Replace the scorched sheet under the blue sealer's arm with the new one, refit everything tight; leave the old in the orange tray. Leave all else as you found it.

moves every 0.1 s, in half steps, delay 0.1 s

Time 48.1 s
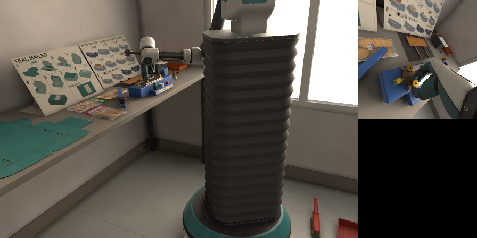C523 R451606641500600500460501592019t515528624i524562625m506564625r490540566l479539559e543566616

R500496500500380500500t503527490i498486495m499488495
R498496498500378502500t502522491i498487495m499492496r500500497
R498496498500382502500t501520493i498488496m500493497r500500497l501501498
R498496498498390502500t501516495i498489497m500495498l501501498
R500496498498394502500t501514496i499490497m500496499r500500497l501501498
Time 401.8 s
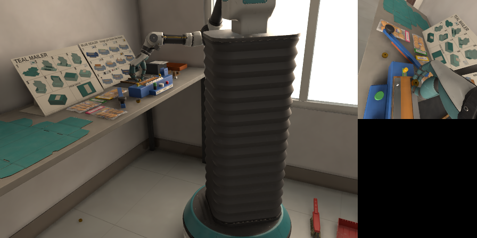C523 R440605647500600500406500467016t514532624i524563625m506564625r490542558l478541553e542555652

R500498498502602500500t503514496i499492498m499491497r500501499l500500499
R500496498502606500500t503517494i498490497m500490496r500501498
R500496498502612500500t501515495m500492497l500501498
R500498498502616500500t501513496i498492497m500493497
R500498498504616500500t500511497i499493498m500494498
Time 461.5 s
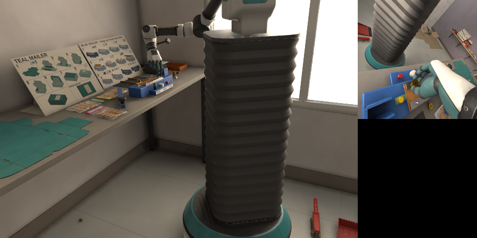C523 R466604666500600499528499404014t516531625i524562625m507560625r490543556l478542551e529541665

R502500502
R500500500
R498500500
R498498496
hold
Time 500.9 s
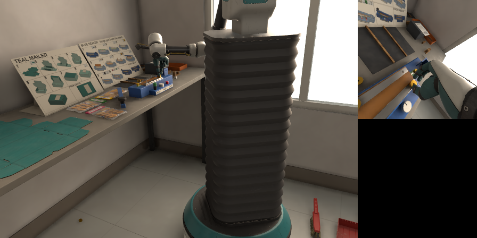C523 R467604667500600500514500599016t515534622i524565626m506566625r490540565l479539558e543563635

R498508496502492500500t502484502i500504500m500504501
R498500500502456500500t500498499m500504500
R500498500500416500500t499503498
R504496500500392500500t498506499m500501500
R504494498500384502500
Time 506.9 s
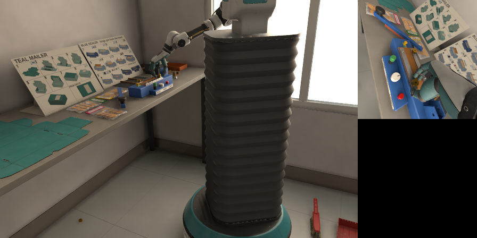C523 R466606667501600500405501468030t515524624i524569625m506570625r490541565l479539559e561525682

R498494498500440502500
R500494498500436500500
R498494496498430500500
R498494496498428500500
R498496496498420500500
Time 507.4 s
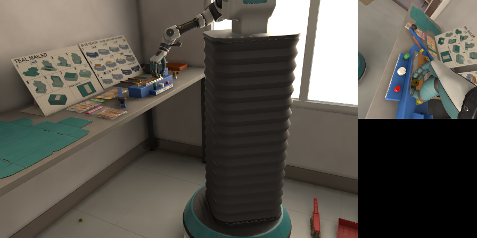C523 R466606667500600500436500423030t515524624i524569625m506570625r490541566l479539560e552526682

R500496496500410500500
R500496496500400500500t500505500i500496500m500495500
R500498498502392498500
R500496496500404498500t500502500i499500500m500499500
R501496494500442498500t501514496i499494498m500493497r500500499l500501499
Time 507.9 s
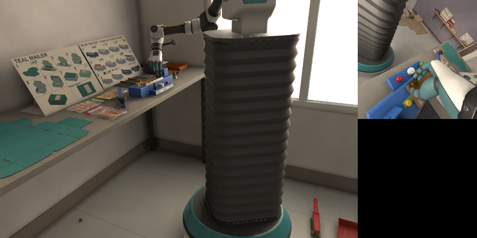C523 R466606667499600499512499401022t516528624i524566625m506565625r490541566l479539560e532540667

R502496498t500504499i500499500m500498499r500499500l500501500
Rt500514496i500493499m500493498r500500498l500501498
Rt501518494i499493498m499493498r500500497l501500497
R502496496502504498500t501518494i499493498
R500498496502536498500t503528488i499490496m499488494r500500497l501500498
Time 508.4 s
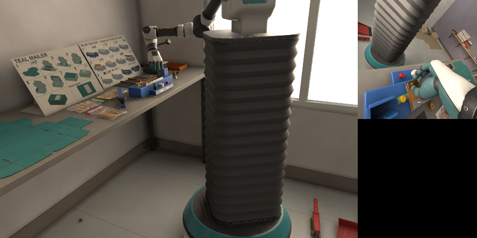C523 R466605667500600499529499404014t516532623i523561624m506562624r490540563l479540557e529541665

R500498498502578500500t503530487i499489496m500487494r500500497l500500498
R502498498502602500500m500486494l500500498
R502498498500604500500t501528489m500487495r500500497l500500498
R502498498500596500500t501525490i498490497l500501498
R500504498500586502500t501518493i499494498m499489495r500501497l500501498
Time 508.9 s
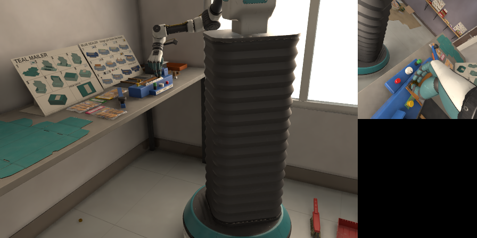C523 R466605667500600500462500408006t516538622i523557623m506561624r490540559l479540554e548529680

R500506500500578502500t502512496i499497500m499491497l500501498
R500506500500572500500t501506499i500501501m500495499l500501498
R500506500500566500500t500502500i500503501m500497499r499501499
R500506500500562500500t500499500i500504501m500498499l500501499
R502506500502560500500t500498500i500504501r499502500
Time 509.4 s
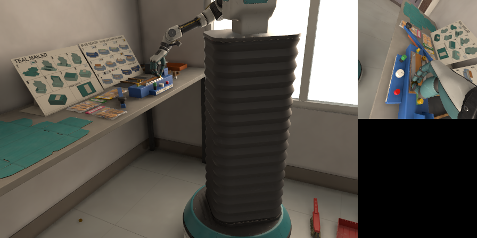C523 R466604666500600500415500448006t515538623i523558624m506561625r490541557l478541551e559522684

R502506500502562500500t500497501i500503501m500499500r500501501l501499502
R502506498502566500500t500499501r500500502
R502504498502568500500t501500500i500499500m500498500
R502506500502574500500
R502506500502590500500t502500500m500497499
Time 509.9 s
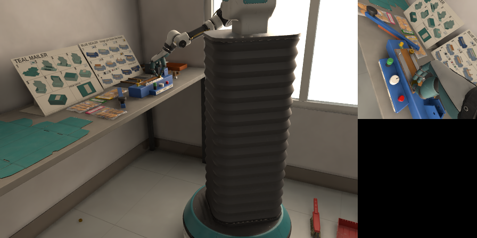C523 R466604666500600500400500494008t514538622i523561625m506562625r490542558l479541553e566531678

R502506500502606500500t502501501m500496499
R502504500502614500500
R502504500500618498500t501501500r500500499
R500506500500618498500t501500500l500501499
R500506498502616498500t501498500m500499499
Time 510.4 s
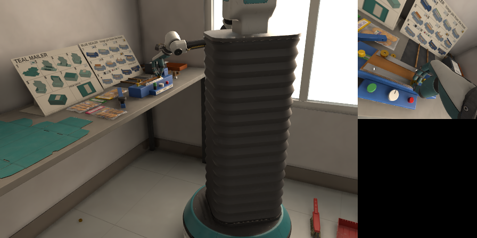C523 R466604667499600499439500579007t515538622i523560625m506560625r490542558l479541553e561558649

R500506496502616496500t501497501i500501500m500501500r500500502l500500501
R500506496502598496500t501491502i500506501m500507501r500500504l501498503
R500504496502520496500t501487502i500509501m500510501r500499504l501498506
R500506498502440498500t502485502r500497504
R502506498500396498500t502483502r500498504l500500504
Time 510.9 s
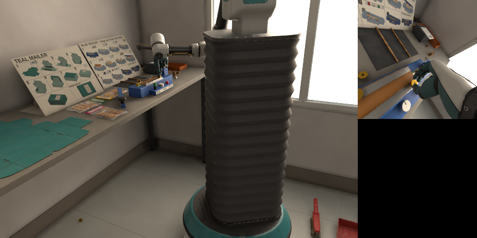C523 R466605667500600500492500600015t513536622i523567625m506567625r490541562l479539556e551562639

R506506497500388498500t502483503l500500502
R504504496502384500500t501485502
R500496498502382502500t500499501r500501501
R498496496500384502500t499504500
R500496496500388500500t499506500
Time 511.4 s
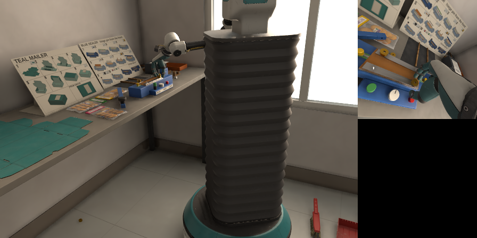C523 R466606667500600501413500550035t516519625i523569625m506569625r490540565l479539559e568546665

R498494498500404500500
R498494500500420502500
R498496500500428502500
R498496500500432500500
R498496500500436500500
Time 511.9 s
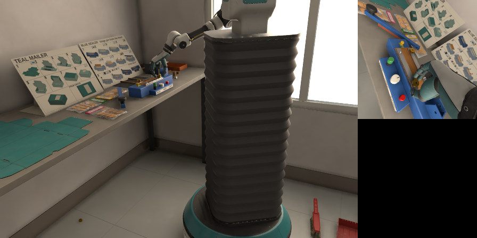C523 R466606666500600500403500477030t515524625i523569625m506569625r490540566l479539559e563527681

R498496502500438500500
R500496500500438500500
R500496498500436500500
R498496498500430500500
R498496496498428500500
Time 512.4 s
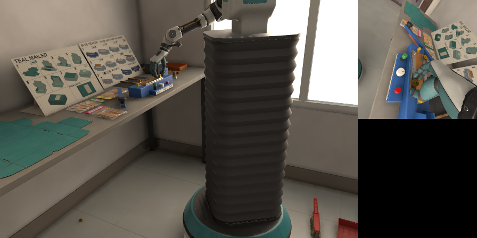C523 R466606667500600501429500430030t515524625i523569625m506569625r490540566l479539559e553524683

R498496496498418500500
R500496496500408500500
R500496496500398500500t500505499i500498500m500498500
R500498498500390498500t502521494i499490497m499491497r500500498l500500499
R500498496500434498500t500505500i500495500m500495500r500500501l500500501
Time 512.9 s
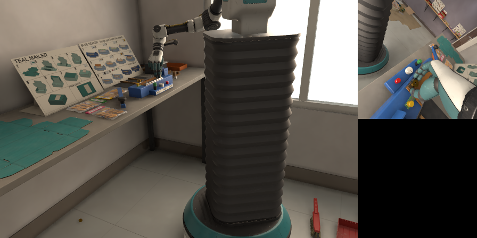C523 R466606667499600499497499400027t515526624i523568625m506568625r490540566l479539559e535538670

R500498496502516498500t500498501i501496501m500496501r500500501
R504498496502580498500t499499500i501503501m500502501l500500501
R506496501502602498500t502521493i499492497m500492497r500500498l500500498
R504496500500602500500t504538483i497484493m499484492r500500497l501500497
R502496498500590500500t504535483m499484492
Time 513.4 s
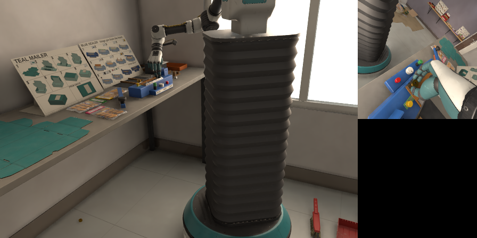C523 R466606667500600500467500406015t515533623i523562624m506563624r490540565l478539559e547530679

R500496496500580500500t505532485i498483494m499482492r500500497l501501497
R498498496500574500500t505528487i498485494m500483492r500500497
R500502498500568502500t504521491i498488496m500486494l500500498
R500504498500564502500t504516494i498493498m500490496r500500497l500500498
R500504498500562500500t503509497i499497499m500494497l500500498
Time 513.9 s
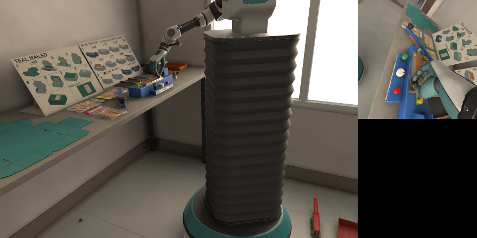C523 R466605667500600500416500445004t513540621i523558623m505561624r490540561l479540555e558522684

R500504498500562500500t503503499i499500500m501497498r500501497l500501498
R500504498502564500500t503500500i500502500m501499499r500501497l500501498
R500504498502568500500t503497501i500503501m501500500l500501498
R502504500502570500500t503496501i501504501r500501499
R502504500500584500500t503497501r499501500l501500500
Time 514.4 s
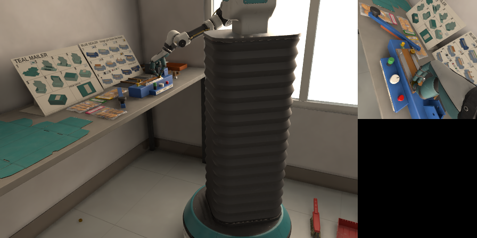C523 R466604666500600500400500497006t512538622i523558623m506561624r490541557l478541552e567533677

R500506500500600500500t503499501i500502501l500500501
R500506498502614500500r500501501
R500506496502616498500t503499501m500499500r500500502l500500501
R500506496500618498500t503499501i500498500m500498500l501499502
R498506496500616498500t504499501
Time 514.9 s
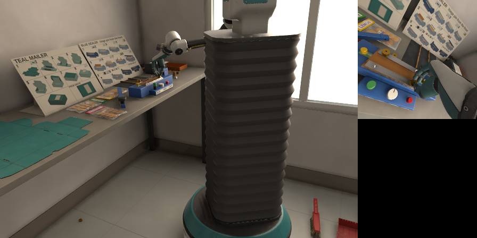C523 R466604667500600500433500575006t511540621i523561624m506561624r490542558l478541553e562557650

R498506496502618498500t505497501i500499500m499500500r500500502
R499504494502612498500t505493502i500503500m500503500r500498503l501499502
R497504494502546500500t506486503i500508501m500509501r500497504l501498503
R495502493502462500500t507484504i500509501m501509501r500498504
R500506496500406498500t507483504m500507501r500500502l500500502
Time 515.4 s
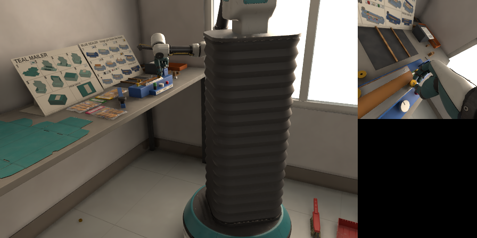C523 R466604667499600500496500600013t510537621i523565625m506565625r490539563l479539556e550562638

R502506496500388498500t507483503r500500502l500500502
R502498498502384500500t502494500r500501501
R502496496500382502500t499501500r500501501
R500496496500382502500r500501501l500501501
R500496496500384502500t498503500
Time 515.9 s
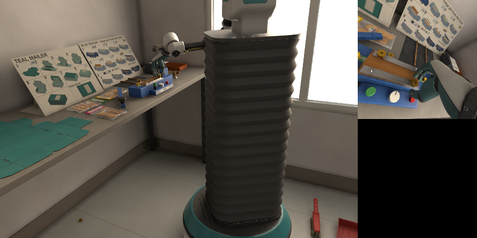C523 R466606667500600500416500555033t516521625i523570626m506569625r490540565l479538559e568547663

R498496498500398502500
R498496498498416500500
R498496498498426500500
R500496498500432500500
R500496500500436502500
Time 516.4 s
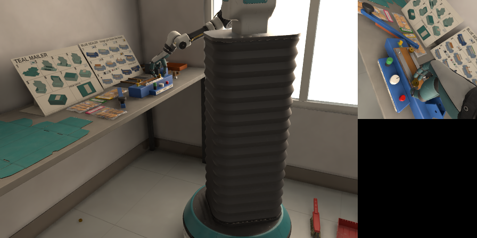C523 R466606666500600500401500486031t515524625i523570626m506569625r490540566l479539560e565530679

R500496500500438500500
R498496500500438500500
R498496498500436500500
R498496498500432500500
R500496496500430500500
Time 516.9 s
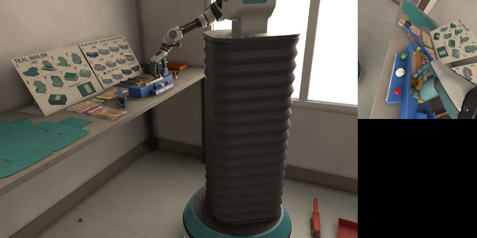C523 R466606667500600501426500432031t515524625i523570626m506569625r490540566l479539560e554524683

R500496496498422500500
R500496496498412500500
R498496496500402500500t500503500i500499500m500499500
R500498498502394498500t501516496i499492498m500493498r500500499l500500499
R500498496502400498500t500504500i500497500m500497500r500500501l500499500
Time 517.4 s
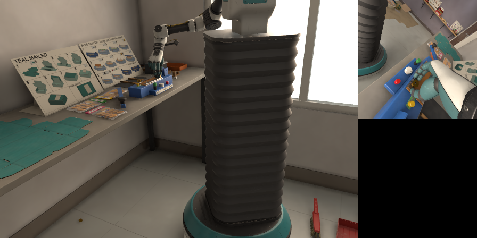C523 R466606667498600500491499400029t515525625i523569626m506569625r490540566l479539559e537538671

R501496494500438496500t502519494i499490498m500491497r500500499l500500499
R501496494500474498500t503530487i499486495m499486494r500500497l501500497
Rt503533485i498485494m499486493r500500497
Rt499496501i501503501m501505503r500500501l500500501
R504500496502502498500t500494502
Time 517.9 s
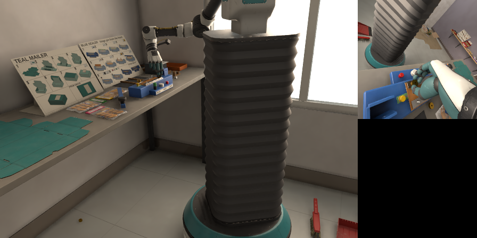C523 R466605667499600499529499404005t515539621i523559623m505559622r490540563l479539557e529541665

R504504498502534498500t501498501i501504502m501502502r500500501l500500502
R504506500502576498500t501501500m500498499r500501499l500500499
R506506503500602498500t501503499i499497499m500496498r500500497l500500498
R506504503500606498500t502504499l500500497
R506504499500600500500i500498499m500498499r500500497l501501498
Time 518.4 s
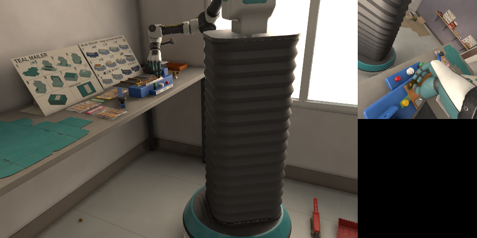C523 R465605667500600500489500401009t512538621i523562624m506561624r490541564l479539558e539536673

R506504497500588500500t505503500i500497500l501501498
R506504497498580500500t506504500i499496499m499498500r500501498
R506504497498574500500t507504499i499496499m500498499r500501498l500501498
R509504495500568500500t508501501m500498500
R509502495500564500500t508496502i500499500m500500501
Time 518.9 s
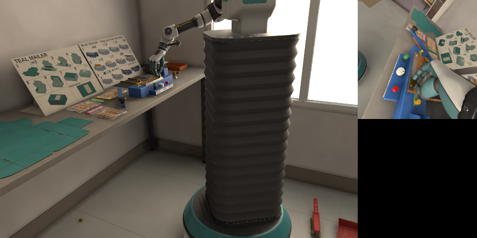C523 R465605667500600500425500434003t507542620i523561624m506558623r490541560l479540555e555523684

R507502493500562500500
R507502493498564500500m500501501l500499501
R507502493498568502500t509496503i500497500m500499500
R507500491500568502500t509495503i500497500m501500500r499501499l500500499
R507500491500572500500t508494504i500499500
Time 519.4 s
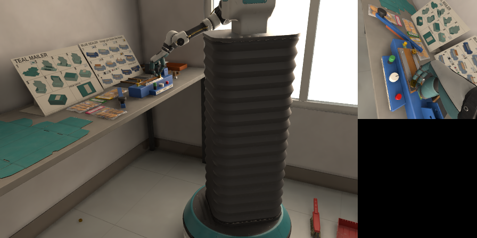C523 R465605668500600500401500487001t507543620i524562625m506558624r490541560l478540555e566531679

R505502492500588500500t508493503m500502501r499500500l501500500
R503504494498604500500r500499502
R501504494500616502500t507493503l501499502
R501506494500618500500r500499502l500500502
R501506494500618500500i499500500r500500502l500500502
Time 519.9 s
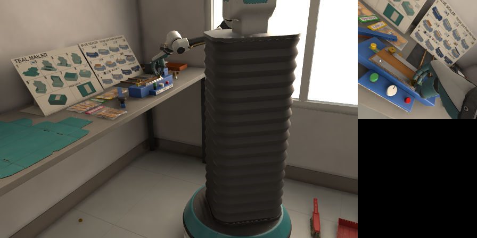C523 R466605667500600500423500563006t510540622i524562625m506560625r490541561l479540555e565554655

R499506494500618500500t505494502m500501500r500500502
R499506494502616500500t505491502i500502500m500503500r500500502l500500502
R497506494502610500500t505487502i500505500m500506500r500500502
R497504494502572500500t505485503i501507500m500508500r500500502l501499503
R497504494502532500500t506485503r500500502l501499502
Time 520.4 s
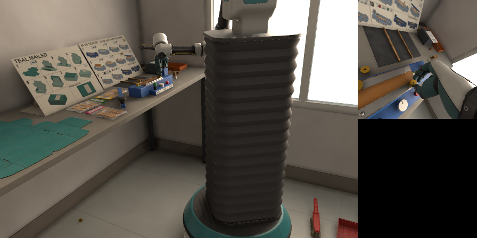C523 R467605667500600500499500600010t510538621i523564625m506563625r490541563l478540557e547563637

Rt505488502
Rt501496500r500499501
Rt500499500
Rt499502500
R500494500
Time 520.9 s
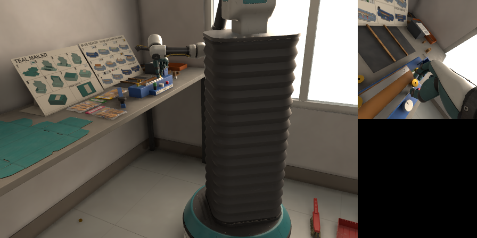C523 R466606667500600500513500599031t516523624i524569625m506569625r490540566l479539559e543563634

R498480500500498500500
R496466500500494500500t500497500i500504500m500504500
R490466497500484500500
R486476495500472500500
R479488492500460500500
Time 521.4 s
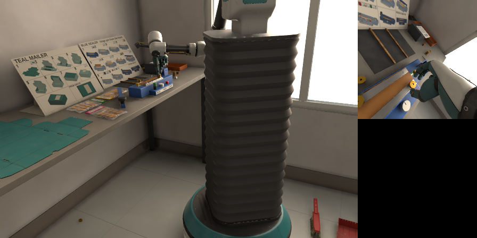C523 R465601667500600500506500600036t515522624i524573625m506572625r490540566l479539559e544562636

R473494491500448500500t500499500
R465498491500432500500
R457496490500420502500
R451496487500412502500
R451496487500408502500
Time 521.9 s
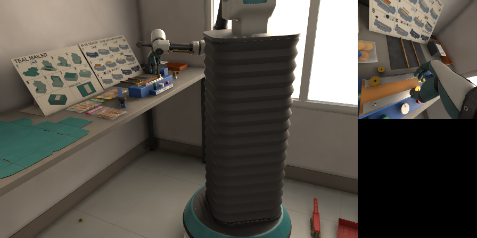C523 R456600665500600500453500588037t515521624i524573625m506573625r490540566l479539559e549561642

R451496487500406500500
R449496487500406502500
R449496485498406502500
R451496485498408502500
R453496488500414502500
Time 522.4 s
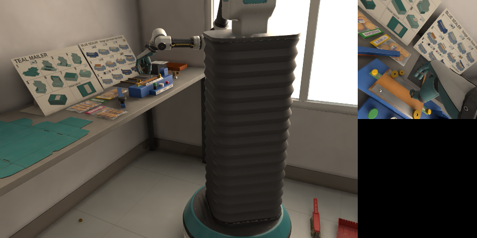C523 R444600662501600500404500527037t515521624i524573625m506573625r490540566l479539559e547553655

R455496488500420502500
R461498488498430502500
R469504491498440500500
R474520494500450500500
R478536494500460500500
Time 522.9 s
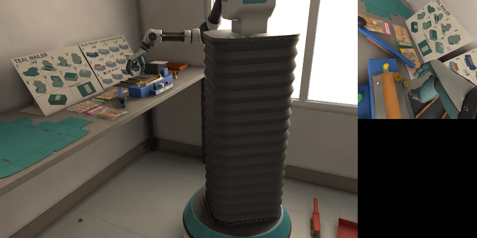C523 R434601660500600500406500466037t515521624i524573625m506573625r490540566l479539559e534549658

R487552493500474500500
R495556493500486500500
R500546496
R502530498
R502514500500500502500
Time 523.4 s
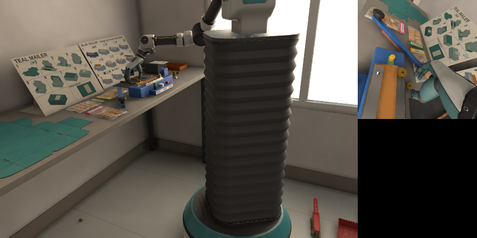C523 R431613659500600500413500451037t515521624i524573625m506573625r490540566l479539559e527550652

hold
hold
R502496498
hold
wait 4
R500512498
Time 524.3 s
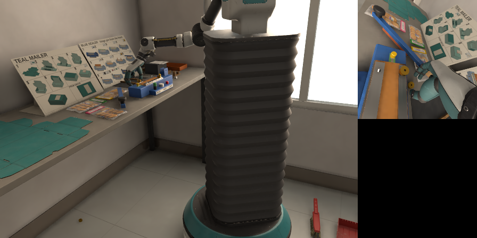C523 R431615659499600500413499451037t515521624i524573625m506573625r490540566l479539559e527550652

R500526500
R500530500
R500526500
R500520498
R500514498
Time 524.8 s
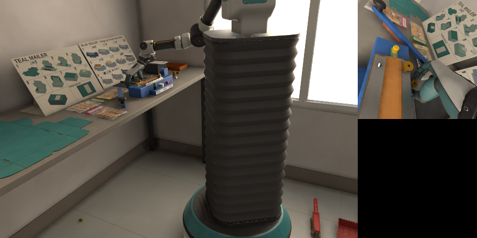C523 R431622659500600500413500451037t515521624i524573625m506573625r490540566l479539559e524551649

hold
R502500498
hold
Rt500505500i500496500m500496500
hold
Rt500505500i500496500m500496500
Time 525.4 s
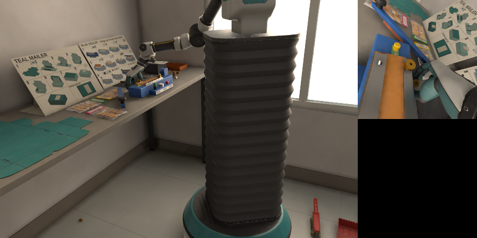C523 R431623659499600500413499451031t515524624i524570625m506570625r490540566l479539559e523551648

Rt500504500i500496500m500496500
Rt500504500i500496500m500496500
Rt500504500i500496500m500496500
Rt500504500i500496500m500496500
Rt500504500i500496500m500496500
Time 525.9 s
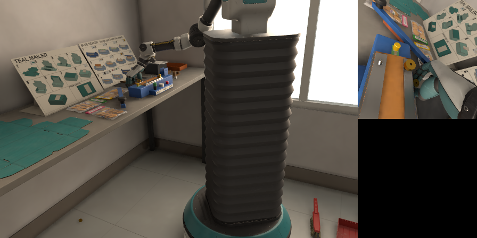C523 R431623659500600500413500451021t515529624i524565625m506565625r490540566l479539559e523551648

Rt500504500i500496500m500496500
Rt499500500i500495500m500501500
Ri500495500m500501500
Rt500503499i499500500m500498499
R502494498t501509498i499499499m500496499r500500499l500500499
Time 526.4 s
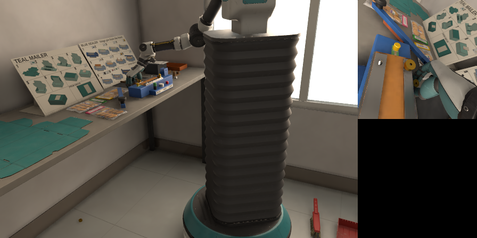C523 R431623659499600500413499451017t515529625i524560626m506564625r490540566l479539559e523551648

R502490498t502510498m500496499r500500497l500500497
R500484498t501507498
R500480498t501507498i499496499m500496498r500500497
R502472498t500508498m500495498r500500497l501501497
R502462498
